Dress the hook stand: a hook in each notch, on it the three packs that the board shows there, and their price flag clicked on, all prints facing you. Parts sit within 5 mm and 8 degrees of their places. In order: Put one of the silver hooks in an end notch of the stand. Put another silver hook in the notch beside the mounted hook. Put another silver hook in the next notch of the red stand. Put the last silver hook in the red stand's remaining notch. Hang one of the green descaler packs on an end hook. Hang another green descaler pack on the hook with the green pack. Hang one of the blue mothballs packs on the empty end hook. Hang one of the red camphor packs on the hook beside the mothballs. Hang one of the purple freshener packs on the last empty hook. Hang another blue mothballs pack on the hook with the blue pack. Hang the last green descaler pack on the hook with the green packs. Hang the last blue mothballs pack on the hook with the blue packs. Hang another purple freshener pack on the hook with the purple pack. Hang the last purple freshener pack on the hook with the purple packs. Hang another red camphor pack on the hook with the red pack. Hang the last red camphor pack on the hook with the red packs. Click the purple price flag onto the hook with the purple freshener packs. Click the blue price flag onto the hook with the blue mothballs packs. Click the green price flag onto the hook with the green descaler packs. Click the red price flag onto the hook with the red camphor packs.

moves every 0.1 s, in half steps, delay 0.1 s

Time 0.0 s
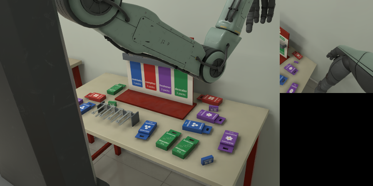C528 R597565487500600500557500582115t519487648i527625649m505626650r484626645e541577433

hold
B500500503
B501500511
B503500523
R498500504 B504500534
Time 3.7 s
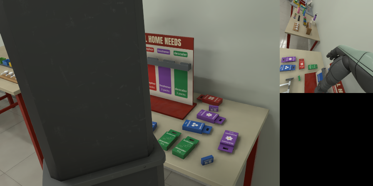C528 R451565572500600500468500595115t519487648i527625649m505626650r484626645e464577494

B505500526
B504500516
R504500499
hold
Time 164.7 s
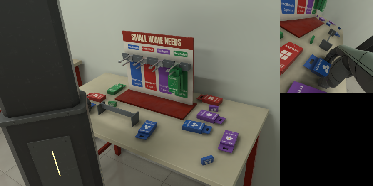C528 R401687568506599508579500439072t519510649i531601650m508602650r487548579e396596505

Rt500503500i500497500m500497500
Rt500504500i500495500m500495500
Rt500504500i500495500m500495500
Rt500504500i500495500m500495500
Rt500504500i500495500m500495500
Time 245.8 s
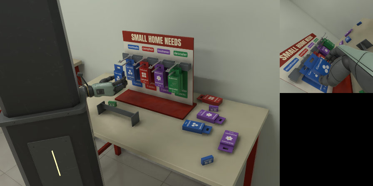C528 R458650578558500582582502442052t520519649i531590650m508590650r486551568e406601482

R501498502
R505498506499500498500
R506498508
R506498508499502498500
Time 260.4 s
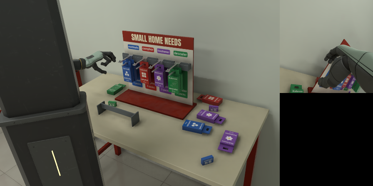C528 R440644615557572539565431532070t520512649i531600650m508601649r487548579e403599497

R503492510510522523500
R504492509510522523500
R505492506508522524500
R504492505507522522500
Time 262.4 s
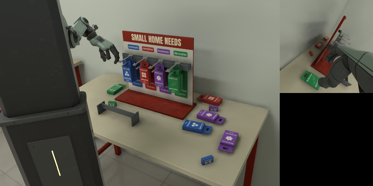C528 R443638623508599512585499447070t520512649i531600650m508601649r487548579e407577542

hold
hold
hold
hold
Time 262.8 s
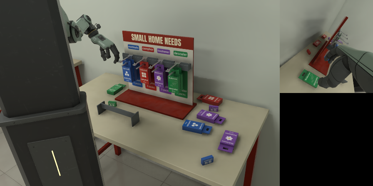C528 R442637623505600508583500444070t520512649i531600650m508601649r487548579e409572547

hold
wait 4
R500502500
R500510500e500510500
R500522500e500524500
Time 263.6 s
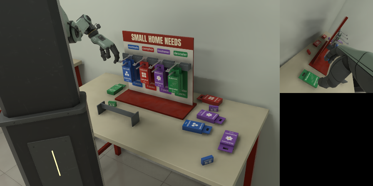C528 R442637623505600508583500444070t520512649i531600650m508601649r487548579e409572547

R502536499e500536500
R500544500e501538502
R500548500e500538503
R500546500e500538503
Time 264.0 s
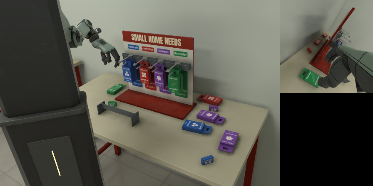C528 R443646623505600508583500444070t520512649i531600650m508601649r487548579e409581547

R500538500e500538500
R500534500e500538500
R500534500e500538500
R500538500e500538500
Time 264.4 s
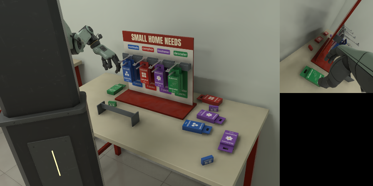C528 R443654623505600508583500444070t520512649i531600650m508601649r487548579e409587547

R500540500e500538500
R500536500e500538500
R500534500e500538500
R500538500e500538500
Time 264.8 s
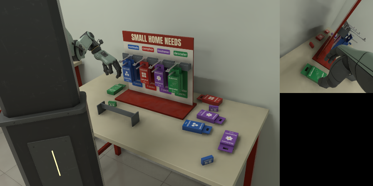C528 R443662623505600508583500444070t520512649i531600650m508601649r487548579e409596547

R500538500e500538500
R500536500e500538500
R500536500e500538500
R499532498e500538500
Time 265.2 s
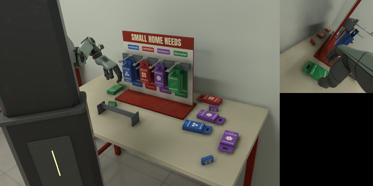C528 R443671623505600508583500444070t520512649i531600650m508601649r487548579e409604547

R500520500e500536500
hold
hold
hold
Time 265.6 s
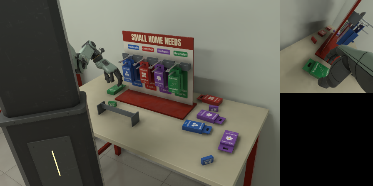C528 R443676623505600508583500444070t520512649i531600650m508601649r487548579e409611547

R499502498
hold
hold
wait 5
R502506499
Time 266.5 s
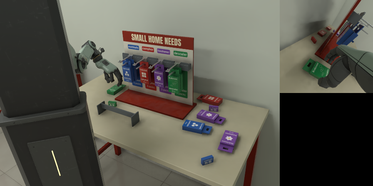C528 R443676623505600508583500444070t520512649i531600650m508601649r487548579e409611547

R502510499
R502510499
R502510499
R502512499
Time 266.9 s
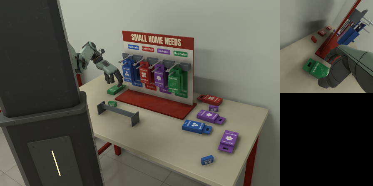C528 R443677623505600508583500444070t520512649i531600650m508601649r487548579e409611547

R500512500
R500510500
R499512498
R500512497
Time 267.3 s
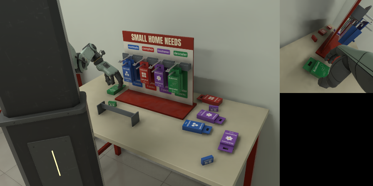C528 R443680623505600508583500444070t520512649i531600650m508601649r487548579e409611547

R502510499
R502510499
R502512499
R502512499
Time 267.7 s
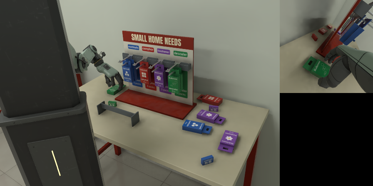C528 R443683622505600508583500444070t520512649i531600650m508601649r487548579e409611547

R501510502
R501510502
R502512499
R502512496
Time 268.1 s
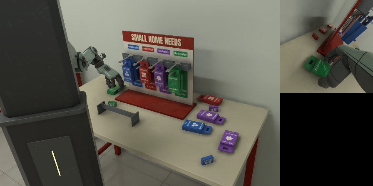C528 R444685622505600508583500444070t520512649i531600650m508601649r487548579e409610548

R503510498
R502506499
R500502500
hold
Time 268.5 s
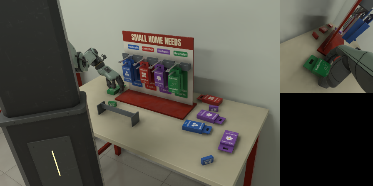C528 R444687622505600508583500444070t520512649i531600650m508601649r487548579e410610548

hold
Rt500502500i500498500m500498501
Rt500505500i500495500m500495501
Rm500495500
Rt500504500i500495500m500495500
Rt500504500i500495500m500495500
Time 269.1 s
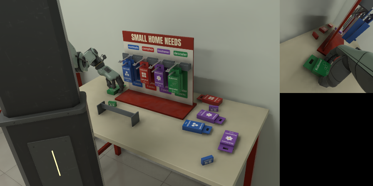C528 R444687622505600508583500444062t520515649i531596650m508597650r487548579e410610548

Rt500504500i500495500m500495500
Rt500504500i500494500m500494500
Ri499498499m500498499
Rt500509499i499497499m500497499r500500498
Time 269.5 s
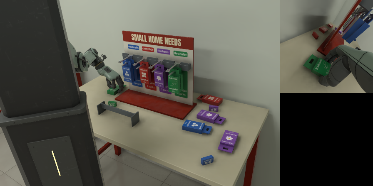C528 R444687622505600508583500444055t520517649i531591650m508591650r487548579e410610548

Rt501516498i499495499m500495498r500500496
Ri500493499m500494498
Rt501516498i500491499m500492498r500500497
Rm500491498r500500497
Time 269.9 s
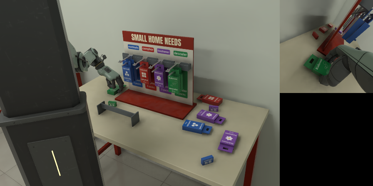C528 R444687622505600508583500444053t520519649i531591650m508591650r487549576e410610548

Rr500500497
Ri499492499r500501497
Rr500501497
hold
